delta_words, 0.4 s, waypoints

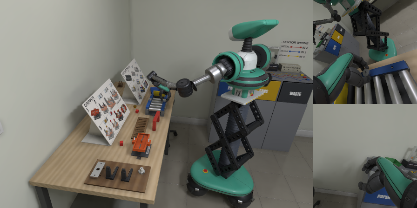R 633 640 2082, -35 79 50, 35 -38 85, 36, tips 15 21 124, 24 73 125, 6 73 125, -10 40 66, -21 39 60. L 87 765 1525, 0 100 1, -99 0 -12, 20, tips 15 -29 125, 24 -63 125, 6 -64 125, -10 -43 56, -22 -42 51. Base. Camera 1686, 1 47 88, 100 -3 0

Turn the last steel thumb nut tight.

R near 1 tipaway 0 open 1t500499500i500500500m500500500r500500500l500500500 L away 2 ccw 47 open 10t499506500i500492500m500493500r500501502l501501501 B500500500
